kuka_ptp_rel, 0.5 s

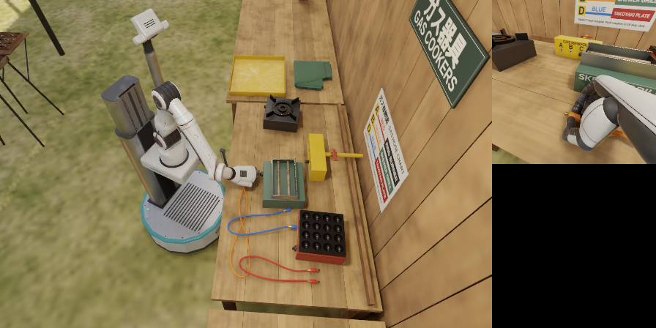R joints 14 13 132 56 55 -100, 489 95 822, -23 44 -87, 90 44 -1, 3, tips 28 46 155, 26 80 157, 9 62 105, -14 57 94, -30 56 85. Torso joints 422. Base. Camera 984 -761 2212, -31 52 -80, 88 48 -2

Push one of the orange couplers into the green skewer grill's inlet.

PTP_REL {A1 -0.03, A2 0.06, A3 -0.06, A4 0.02, A5 0.00, A6 -0.01}
GRIP(0.3)
SET_thumb({thumb_x 2.8, thumb_y 17.0, thumb_z -8.0})
SET_index({index_x 3.2, index_y -14.0, index_z -9.7})
SET_middle({middle_x 0.3, middle_y 0.4, middle_z -8.9})
SET_ring({ring_x 0.5, ring_y 0.2, ring_z -7.1})
SET_little({little_x 0.4, little_y 1.0, little_z -7.5})
